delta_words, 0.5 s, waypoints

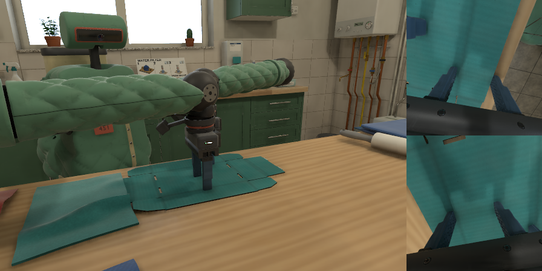R -11 280 577, 0 100 0, -32 0 95, 65. L 2 279 714, 2 100 -6, -32 6 94, 58. Base. Camera 295, -1 29 96, 100 3 0

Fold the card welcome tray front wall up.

R left 1 down 12 away 1 tipaway 0 open 1 L right 3 up 33 near 10 tipnear 11 tipright 4 close 3 B500499500
